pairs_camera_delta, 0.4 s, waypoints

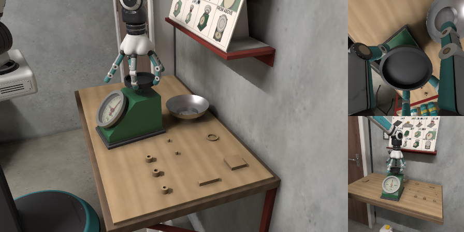R -113 -125 1023, 2 86 50, 47 44 -77, 101, tips 0 -61 146, 96 -31 142, 34 47 147, -32 46 147, -100 -32 140. Base. Camera 604, -1 -87 -50

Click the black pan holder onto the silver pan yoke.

position x=+0 y=-15 z=-6 rotation rx=-0.2 ry=-0.1 rz=+0.1 grip=+20 thumb thumb_x=+0 thumb_y=-8 thumb_z=+0 index index_x=+14 index_y=-4 index_z=-11 middle middle_x=+5 middle_y=+8 middle_z=+0 ring ring_x=-7 ring_y=+10 ring_z=+0 little little_x=-11 little_y=-4 little_z=-10 | base forward=+0 left=+0 turn_left=+0.0
